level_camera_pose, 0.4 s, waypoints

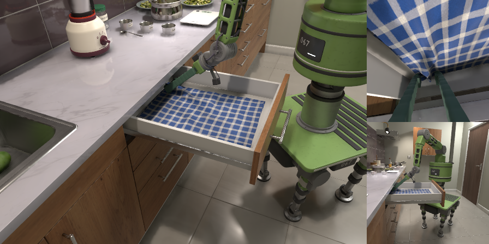R -68 651 1119, -61 67 42, -58 -2 -82, 50. Camera 1440, -2 61 79, 100 4 0
R483663530439567542442498418050

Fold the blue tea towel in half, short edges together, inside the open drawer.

R482664528438567541443498418066
